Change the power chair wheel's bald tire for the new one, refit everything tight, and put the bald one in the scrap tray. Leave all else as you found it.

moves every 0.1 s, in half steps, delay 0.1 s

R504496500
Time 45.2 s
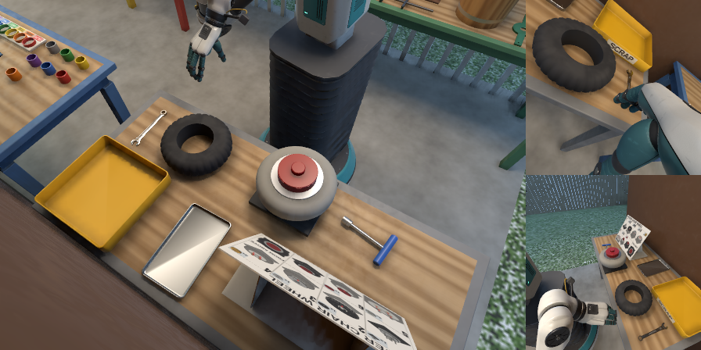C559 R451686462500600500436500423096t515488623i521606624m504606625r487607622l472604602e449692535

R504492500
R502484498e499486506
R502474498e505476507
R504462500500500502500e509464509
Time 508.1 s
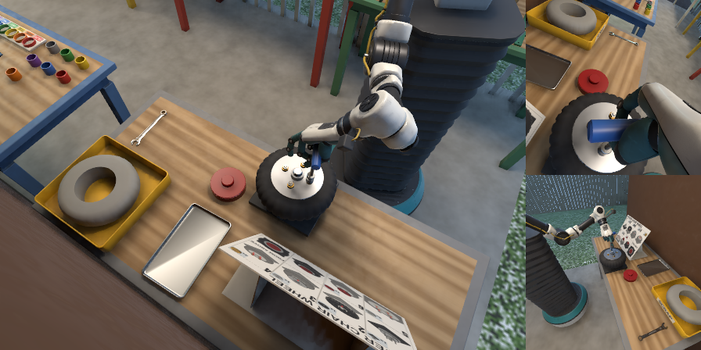C559 R523668356488596475417504555005t520551614i521536580m504606626r490536560l477538555e576647426

R502492500t501518489l501500498
R502482500l502499497
R504472502t501519488l503498497
R504460502
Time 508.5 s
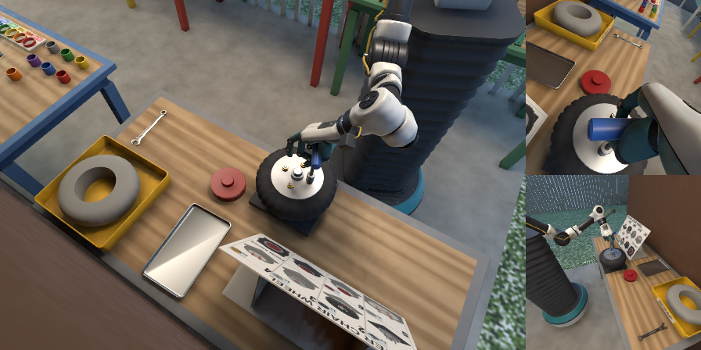C559 R523667356488596474416504554005t519551614i521536580m504606626r490536560l476538554e576646426

R502454502500496500500
R496468504500472500500
R491486507500448500500
R491498509500436500500
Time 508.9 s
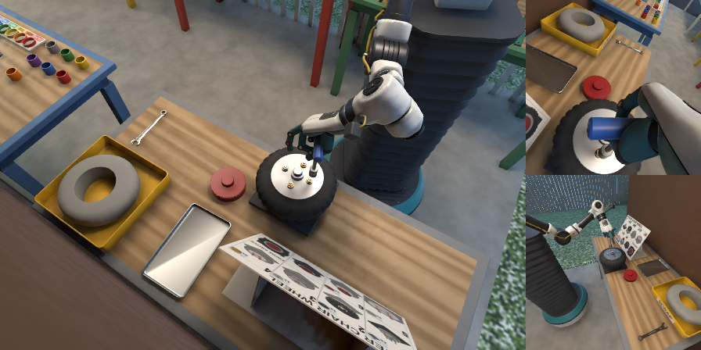C559 R522660356492596473409504542005t519551614i521536580m504606626r490536560l476537554e573648428

R493496507500434500500
R493496505500436500500
R493496507500436500500
R493496507500436500500t503519489l503501501
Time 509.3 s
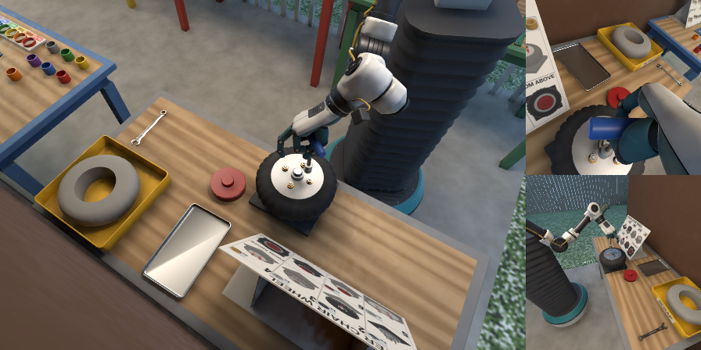C559 R521660357506596473400505495005t519551614i521536580m504606626r490536560l476537554e564652440

R493494507498436500500t502519488
R493494509498436500500l503502501
R495494511500438500500
R495494511500436498500t501519488l503500498
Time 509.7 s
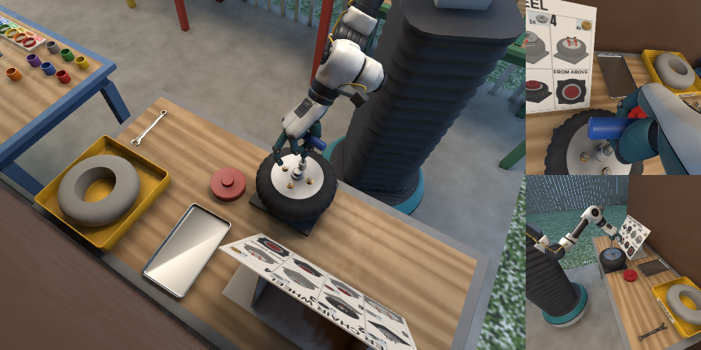C559 R519660359518596480417504444005t519551614i520537580m504606626r490536560l477538556e548650453

R493496511498436498500l502499497
R492496513498436498500l501498496
R492496513500436500500
R491496513500438500500t503519488l502500500
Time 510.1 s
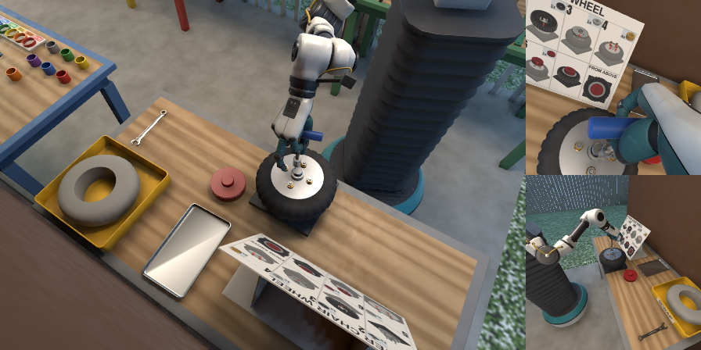C559 R518660362526596491453505412005t519551614i520536580m504606626r490536559l476537554e531639464

R490498515500438498500
R490496515500436498500l504500500
R491494513498436500500
R489494513498436500500l503499498
